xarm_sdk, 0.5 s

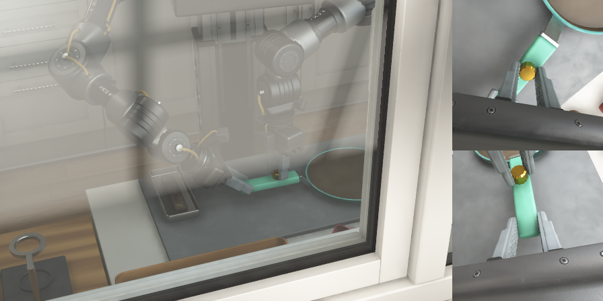R 536 -90 61, -9 76 -64, 99 12 0, 29. L 527 -11 77, -1 -1 -100, 88 48 -1, 23. Camera 1884 -330 1003, -84 13 -53, 17 98 -4
right.set_servo_cartesian([536.3, -89.6, 60.9, 180.0, -50.1, 97.0])
right.set_gripper_position(222)
left.set_servo_cartesian([526.9, -11.5, 77.2, -179.2, 0.0, 118.7])
left.set_gripper_position(180)

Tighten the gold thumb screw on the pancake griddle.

right.set_servo_cartesian([536.4, -89.4, 61.7, 179.8, -50.2, 97.2])
right.set_gripper_position(0)
left.set_servo_cartesian([527.3, -11.9, 76.7, -179.5, 0.2, 99.4])
left.set_gripper_position(156)
